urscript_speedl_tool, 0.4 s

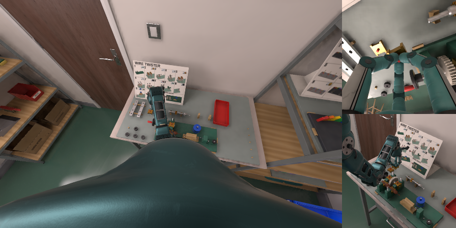R -107 700 460, 0 100 -1, 42 -1 -91, 2, tips 0 -9 152, 8 5 151, -8 4 151. Base. Camera 816, 0 87 50, 100 0 0

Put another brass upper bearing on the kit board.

speedl(in_tool([-0.001, -0.016, 0.121, 0.00, 0.00, 0.00]), a=5)
rq_move(255)
set_thumb([0.000, 0.000, 0.000])
set_index([0.000, 0.000, 0.000])
set_middle([0.000, 0.000, 0.000])
set_base([0.000, 0.000, 0.000])
